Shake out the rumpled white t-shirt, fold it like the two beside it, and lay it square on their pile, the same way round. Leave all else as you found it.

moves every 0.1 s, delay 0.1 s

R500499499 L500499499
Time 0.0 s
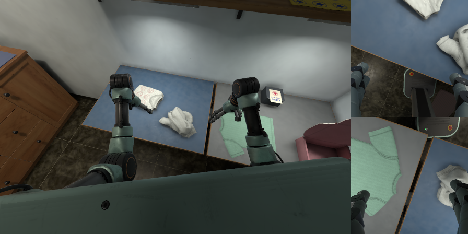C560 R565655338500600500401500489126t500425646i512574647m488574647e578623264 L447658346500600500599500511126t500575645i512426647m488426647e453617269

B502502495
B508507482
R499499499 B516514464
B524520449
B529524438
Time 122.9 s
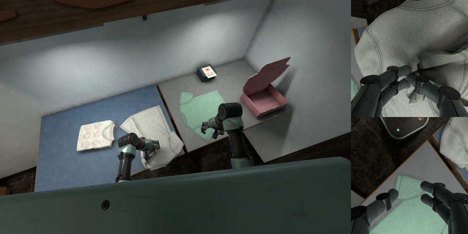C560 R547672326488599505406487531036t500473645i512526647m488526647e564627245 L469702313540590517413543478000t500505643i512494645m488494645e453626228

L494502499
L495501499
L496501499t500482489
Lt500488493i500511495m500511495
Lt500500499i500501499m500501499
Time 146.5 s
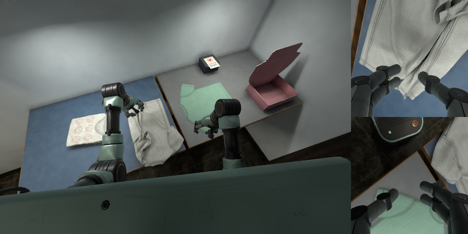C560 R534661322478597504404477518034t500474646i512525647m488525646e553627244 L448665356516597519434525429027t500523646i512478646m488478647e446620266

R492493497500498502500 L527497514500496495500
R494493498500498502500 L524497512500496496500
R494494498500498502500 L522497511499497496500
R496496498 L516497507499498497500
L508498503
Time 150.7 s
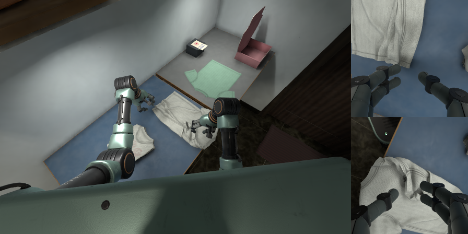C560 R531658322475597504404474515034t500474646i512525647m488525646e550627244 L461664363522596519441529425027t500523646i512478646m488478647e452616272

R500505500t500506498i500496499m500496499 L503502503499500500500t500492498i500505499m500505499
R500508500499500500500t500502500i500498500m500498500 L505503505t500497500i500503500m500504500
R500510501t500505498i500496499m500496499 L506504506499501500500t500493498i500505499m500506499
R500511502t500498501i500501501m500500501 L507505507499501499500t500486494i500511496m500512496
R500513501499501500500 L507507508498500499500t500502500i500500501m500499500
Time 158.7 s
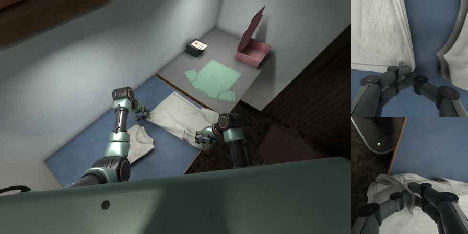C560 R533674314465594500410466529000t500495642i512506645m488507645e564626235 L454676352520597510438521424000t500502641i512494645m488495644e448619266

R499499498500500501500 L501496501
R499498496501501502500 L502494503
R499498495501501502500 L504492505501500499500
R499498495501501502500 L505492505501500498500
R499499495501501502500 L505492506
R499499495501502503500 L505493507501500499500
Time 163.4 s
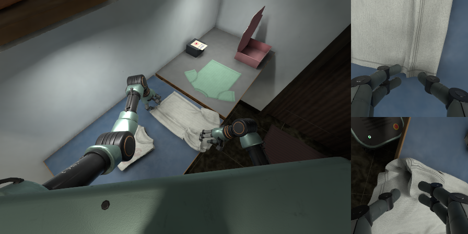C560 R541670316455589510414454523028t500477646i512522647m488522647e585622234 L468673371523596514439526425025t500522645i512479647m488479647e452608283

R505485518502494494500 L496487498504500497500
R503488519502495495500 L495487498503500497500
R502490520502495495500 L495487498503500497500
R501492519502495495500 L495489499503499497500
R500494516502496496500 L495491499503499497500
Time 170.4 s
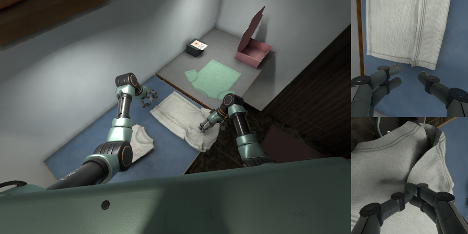C560 R540680333452585477423447464000t500497642i512500643m488505645e572623267 L465664371530592523442537428025t500522645i512479647m488479647e450613277

hold
Rt500515491i500490494m500485493
Rt500506497i500498499m500494497
Rt500494502i500508502m500503501
Rt500490503i500511503m500507502
Rt500489504m500507502
Rm500505501
Rt500494500i500506500m500506500
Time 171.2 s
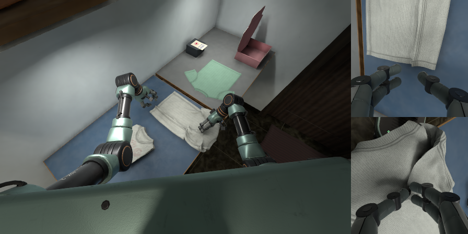C560 R540680333452585477423447464007t500487646i512510646m488511647e572623267 L465664371530592523442537428025t500522645i512479647m488479647e450613277

R501498500i500505500m500504500
R502496501501500500500t500494499i500508500m500507500
R504493502502500499500t500493500i500508500m500507500
R505491503503499499500
R506489504504499498500
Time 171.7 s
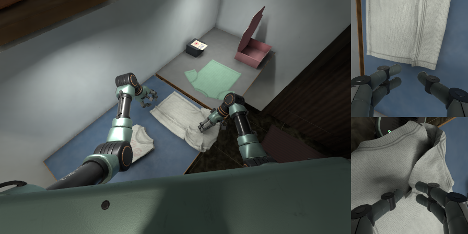C560 R541679334453586479423449463024t500479645i512520646m488520647e574623267 L465664371530592523442537428025t500522645i512479647m488479647e450613277

R507487505504499498500
R509486507505498497500
R510485509505498497500
R510485510506498497500
R510485512506498497500
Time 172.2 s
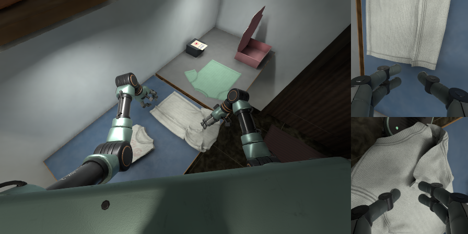C560 R545673338457589484422454457028t500477645i512522646m488522647e576622267 L465664371530592523442537428025t500522645i512479647m488479647e450613277

R511486513507498497500
R511486515507499497500
R510488515506499497500
R510490515506498497500
R510492515506498497500
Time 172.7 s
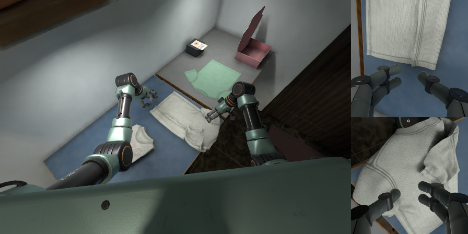C560 R551666346463592494421465450028t500477645i512522646m488522647e580620271 L465664371530592523442537428025t500522645i512479647m488479647e450613277

R509494514505499497500
R508495513505499497500
R507496511504499497500
R505497509504499498500
R503498506503499499500
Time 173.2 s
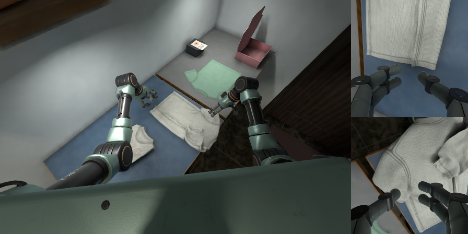C560 R556664354467594501421473445028t500477645i512522646m488522647e581618274 L465664371530592523442537428025t500522645i512479647m488479647e450613277

hold
hold
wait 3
R499498498
hold
hold
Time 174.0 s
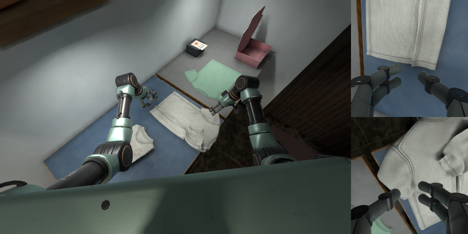C560 R556664355468595502421474444028t500477645i512522646m488522647e581618274 L465664371530592523442537428025t500522645i512479647m488479647e450613277

hold
R497498498 L500498500499499500500t500499500i500501500m500501500
R494496496 L501497500498498501500
R492495494501499499500 L501497501496498502500
R492494494 L501497501496498502500
R491494494501499499500 L501496501495497502500
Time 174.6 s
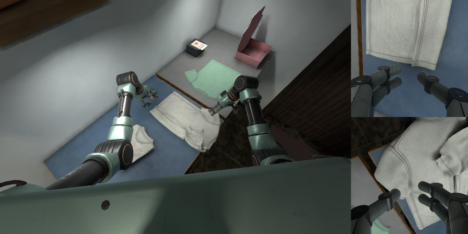C560 R554663353468595503421475443028t500477645i512522646m488522647e579619273 L465663371528594520443533425024t500521645i512480647m488480647e450611280

R490493493501499499500 L502496501495497502500
R489493492501498499500 L502495501495497503500
R488493492501498499500 L501495501495496503500
R488492492502498499500 L501494501495496503500
R489492492 L501494501495496503500
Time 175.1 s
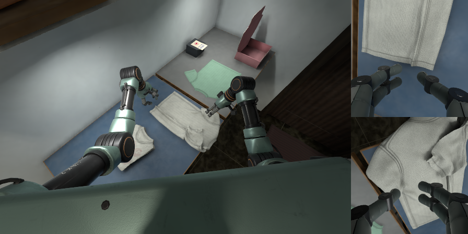C560 R550660350470595504422477441028t500477645i512522646m488522647e576621271 L466662372523596514446525419024t500521645i512480647m488480647e452607284

R489493492501499500500 L501493500495497503500
R490493492501499499500 L501493500496497503500
R490493493501499499500 L501494500496497503500
R490494494501499499500 L501494500496497503500
R491495494 L500494500497497503500
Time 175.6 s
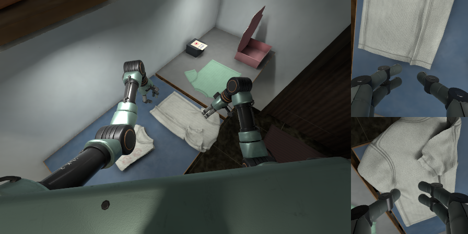C560 R544656347471596506423480439028t500477645i512522646m488522647e571623267 L466659373517598506451514414024t500521645i512480647m488480647e453601289

R493495495501499500500 L500495499497498502500
R496497497 L500497499498499501500
R498499498500499500500 L500498499
hold
R500499499
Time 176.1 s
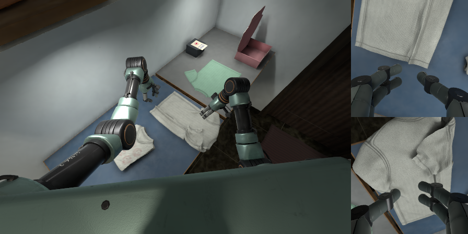C560 R542655345471596506424481438028t500477645i512522646m488522647e569624266 L467658373514599503452510413024t500521645i512480647m488480647e454599291

B501500499
B508497493
B522493481
B536488468
B546485460
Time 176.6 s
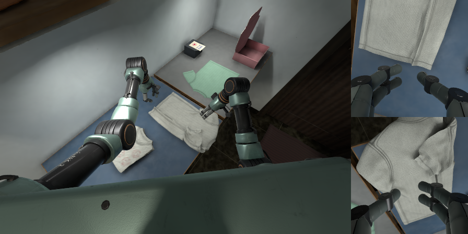C560 R542655347471596506424481438028t500477645i512522646m488522647e571624271 L467657374515599504452511413024t500521645i512480647m488480647e456599297

B547484459
B540487464
B528491474
B512496488
hold
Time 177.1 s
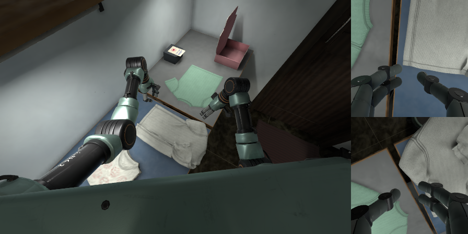C561 R541656343471596505424480438028t500477645i512522646m488522647e568623263 L466658371514599503452509413024t500521645i512480647m488480647e453600287

hold
hold
R500501504
hold
hold
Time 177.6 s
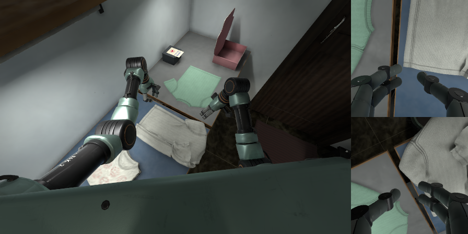C560 R542655346471596506424481438028t500477645i512522646m488522647e569624268 L467658373514599504452510413024t500521645i512480647m488480647e454600292

hold
hold
hold
hold
R500502500 L500502500
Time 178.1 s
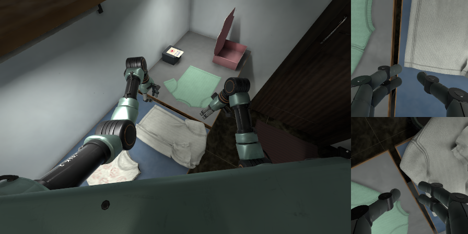C560 R542655345471596506424481438028t500477645i512522646m488522647e569624267 L467658373514599503452510413024t500521645i512480647m488480647e454600291

R500508500e499508502 L499508499e499507502
R499516499e499517501 L499516498e499516501
R499523498e499523501 L499523498e499521501
R499525499e499522500 L500525499e499520502
R500524499e499521500 L500523499e499519502
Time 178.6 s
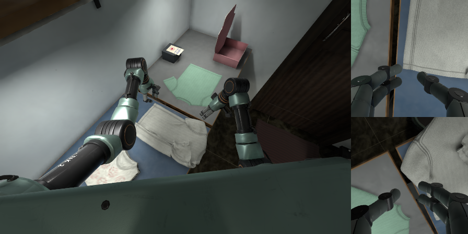C560 R542656345471596506424481438028t500477645i512522646m488522647e569625266 L467659373514599503452510413024t500521645i512480647m488480647e454601291

R500520499e500521501 L500520499e499519502
R500515499e500521503 L499515499e500520501
R500508499e500515504 L499508499e500515501
hold
L500498499
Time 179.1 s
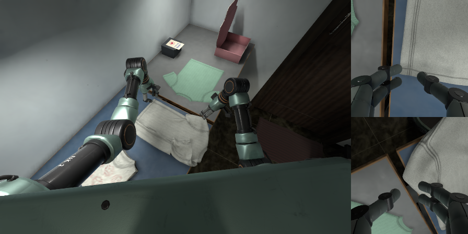C560 R542655345471596505424481438028t500477645i512522646m488522647e569624267 L466658373514599503452510413024t500521645i512480647m488480647e454600291

hold
hold
R499502499500499499500t500501500i500499500m500499500 L500502499
R498504498499498499500t500503499i500498499m500497499 L501504500499500501500
R497506498499497498500t500501500i500501500m500499500 L501506500498500502500
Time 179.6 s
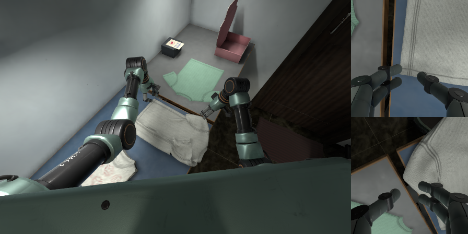C560 R542656345472596505425481437027t500477645i512522646m488521647e568624267 L467658373514599503452510413024t500521645i512480647m488480647e454599292

R497507498499496498500i500500501 L502506501498500503500
R497509498499496497500i500500501 L502507501498500502500
R497509498499496497500 L502508501498500502500
R497510498499496497500 L501509502498500503500
R497509498499495497500 L502508501498500503500
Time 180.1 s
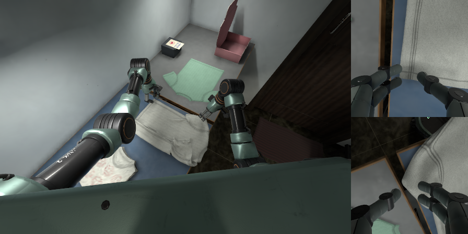C560 R540661344476597501428483433026t500478645i512521647m488521647e563624267 L468663374510599499452504412024t500521645i512480647m488480647e454593296

R497509498498495497500 L502508501498500502500
R498508498499496497500 L502507500498500502500
R498507498499497498500 L500505500499500502500
R498505498499498499500 L500502498e498471516
R499502499 Le498479511
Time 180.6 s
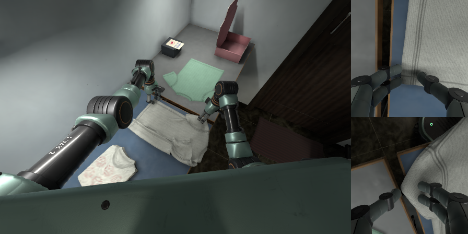C560 R539665344480598497432484428026t500478645i512521647m488521647e560624268 L469667375506600496452499412024t500521645i512480647m488480647e453579304

L499498497500500500500
hold
hold
hold
R499500498 L501500500502500499500e502522490
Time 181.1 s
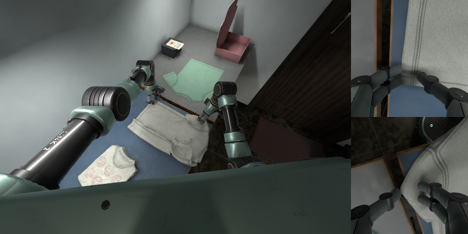C560 R539666344480598497433484428026t500478645i512521647m488521647e560624268 L469668375506600496452499412024t500521645i512480647m488480647e453577305

L501500500505500499500e504542479
L499499495505500499500
R500499499 L498498493504500499500
hold
hold
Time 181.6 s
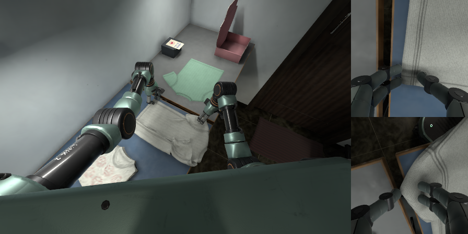C560 R539666344480598497433484428026t500478645i512521647m488521647e560624268 L469667375507600502452505412023t500521645i512480647m488480647e455594296

Li500501500
Rt500507498i500494498m500495498 Lt500496499i500504499m500503499
Rt500513496i500489497m500490497 Lt500500501i500501500m500501500
Rt500517493i500486495m500487495 Lt500496499i500503499m500503499
Rt500515494i500487496m500487496 Lt500499500i500501500m500502500
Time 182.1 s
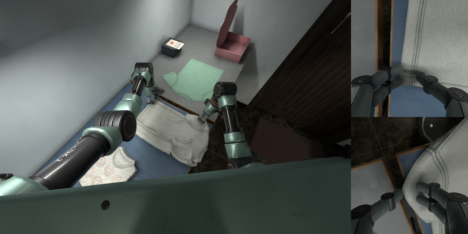C560 R539666343480598497433484428010t500487643i512514645m488514644e560624267 L469667375507600502452505412020t500519645i512482646m488482646e455593296

Rt500509497m500491498 Lt500496499i500503499
Rt500504500i500495500m500496500 Lt500498501i500502501
Rt500502500i500496499m500497500 Lt500497499i500503499m500502499
Rt500500501i500498500m500499501 Lt500487495i500510497m500510497
Rt500499501i500499500m500500501 Lt500479490i500517493m500517494
